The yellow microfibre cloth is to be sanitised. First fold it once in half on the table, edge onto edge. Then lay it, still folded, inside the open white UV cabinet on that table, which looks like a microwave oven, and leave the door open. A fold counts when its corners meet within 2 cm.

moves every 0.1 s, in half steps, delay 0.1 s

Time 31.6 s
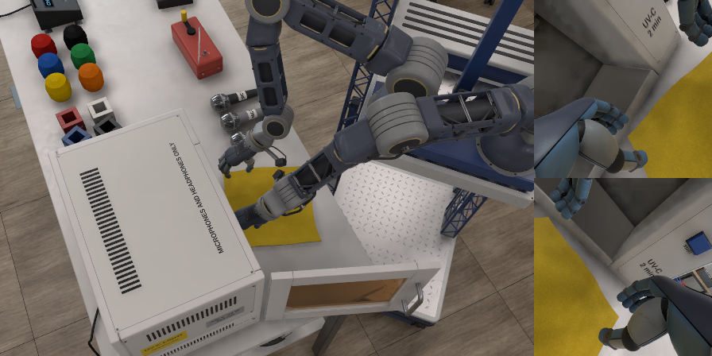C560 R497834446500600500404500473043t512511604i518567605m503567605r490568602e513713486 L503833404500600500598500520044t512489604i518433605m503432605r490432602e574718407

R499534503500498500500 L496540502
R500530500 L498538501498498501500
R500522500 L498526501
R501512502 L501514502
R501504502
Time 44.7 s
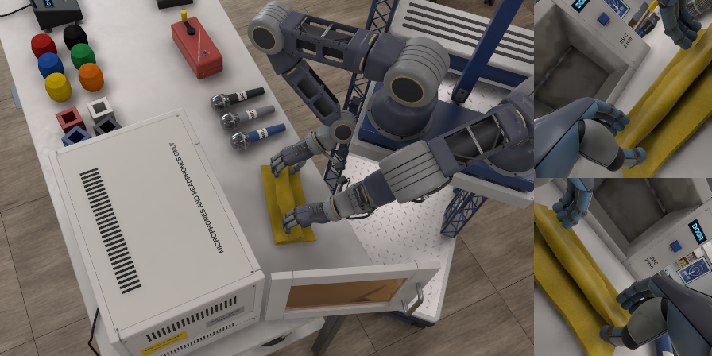C560 R530840450478597494408477467037t512514604i517564605m503564606r490565602e515743496 L538840411477597496596523513038t512486604i518435605m503435605r489435602e581724388

R500504496508488479500 L504502505503500477500
R501504497505490482500 L502502504503500481500
R502504499502490486500 L503504503502500486500
R508500503503490492500 L510500502
R515498504501488497500 L517498503
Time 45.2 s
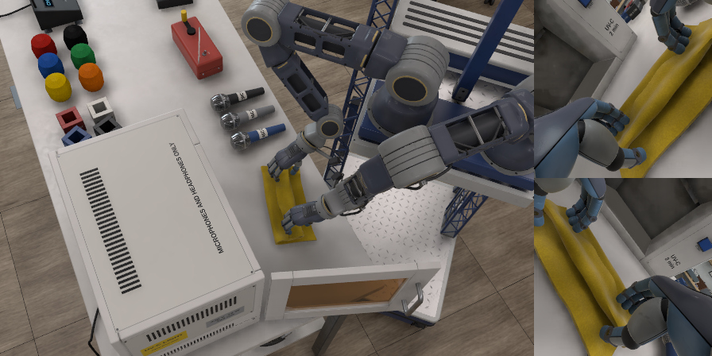C560 R530842449495600497410494457037t512514604i517564605m503564605r490565602e512733491 L539842412494600499599506513038t512486604i518435605m503435605r489435602e580720391

R520498506500486500500 L521498504499500498500
R520498506500486500500 L521498502
R518498507500488500500 L520498504i500501500
R516498506500488500500 L520498504
R518498507500486500500 L520498504
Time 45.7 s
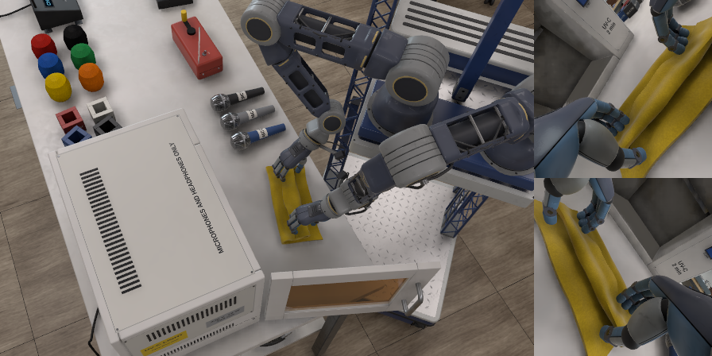C560 R534841451495600498416495446038t512514604i517564605m503564605r490565602e512733492 L543841413495600499599505513038t512486604i518435605m503435605r489435602e580719390

R520498504500488500500i501500500 L519498503
R512500503500492500500
R505500502
hold
hold
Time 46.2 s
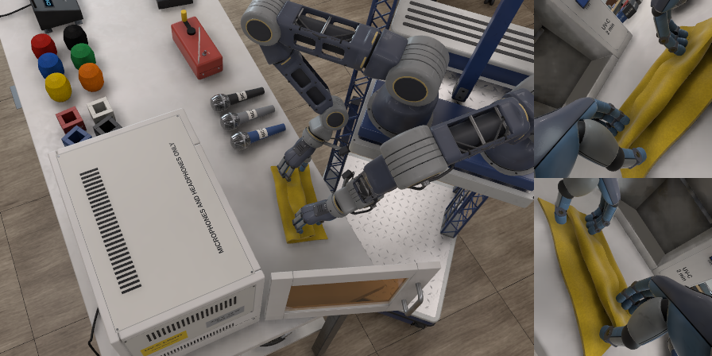C560 R537841451496600497420495440038t512514604i518565605m503564605r490565602e512734492 L546841413495600499599505513038t512486604i518436605m503435605r489435602e581719390

R499482498i499500500 L498480501
R496468495 L496466500
R497474497 L496472500
hold
R501496502
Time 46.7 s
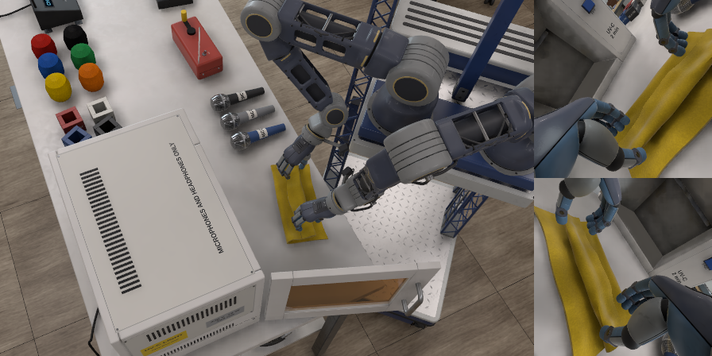C560 R536837451496600497420495440038t512514604i517565605m503564605r490565602e512729491 L545837413495600499599505513038t512486604i518436605m503435605r489435602e581714390

hold
R501498502500502500500t500506500i500494500m500494500r500494500 L501498502t500494500i500506500m500506500r500506500
R497498497501506497500t500502500i500497500m500499500 L496498500501502497500t500498500i500502500m500502500
R491498495502512495500t501511498i500494499m500497499r500494500 L490498498502502495500t501489498i500505499m500503499r500506500
R488498492503518492500t500504500i500495500m500494500r500495500 L483498497500504491500t500496500i500504500m500505500r500505500
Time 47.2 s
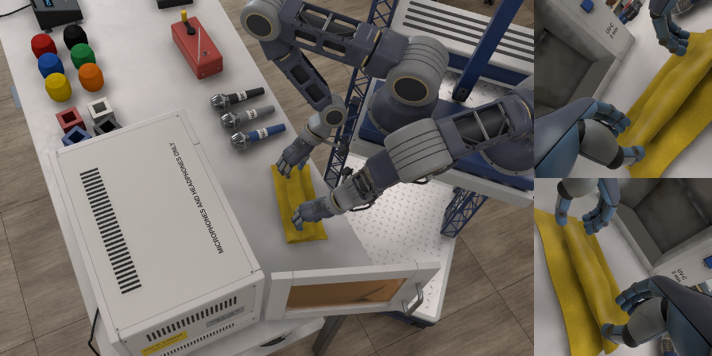C560 R535837450498600498417497444030t513519604i517560605m503562605r490559602e512728489 L544837412497600500599503512030t513481604i518440605m503439605r489441602e582714391

R484498489505522491500t500503500m500495500r500495500 L479500498500504489500t500497500m500504500r500505500
R483498490506522489500t499501501i500496500m500495500r500496500 L479500496501504488500t500499501i500503501m500504501
R483498490506522489500t500503500i500497500m500496500e495478478 L479498498501504488500t500497500i500504500m500504500
R483498492505520491500t500502500i500499500m500499500 L479498498500504489500i500502500m500501500
R489500494504516494500t501509498i500494499m500497499 L482500499500504491500t501487497i500508498m500504499
